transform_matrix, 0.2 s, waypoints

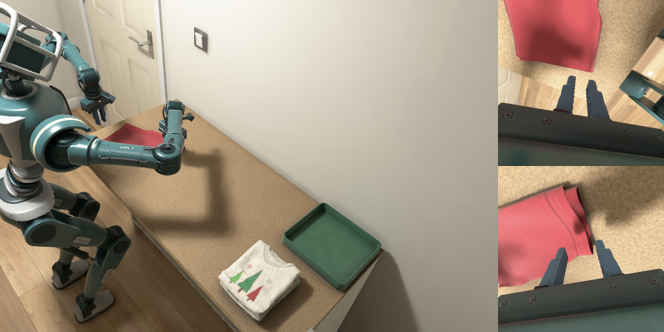R 459 -190 71, -3 16 -99, 20 -97 -16, 44. L 301 84 122, 4 0 -100, -98 -18 -4, 19. Base. Camera -229 -1213 1097, 56 48 -67, 70 -71 9
right matrix: 0.980 0.195 -0.031 0.459 0.198 -0.967 0.161 -0.190 0.001 -0.164 -0.987 0.071; gripper: 0.044
left matrix: 0.183 -0.982 0.036 0.301 -0.983 -0.183 0.002 0.084 0.004 -0.036 -0.999 0.122; gripper: 0.019
base: 0.000 0.000 0.000

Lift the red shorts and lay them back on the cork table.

right matrix: 0.981 0.193 -0.030 0.460 0.196 -0.967 0.160 -0.192 0.002 -0.163 -0.987 0.060
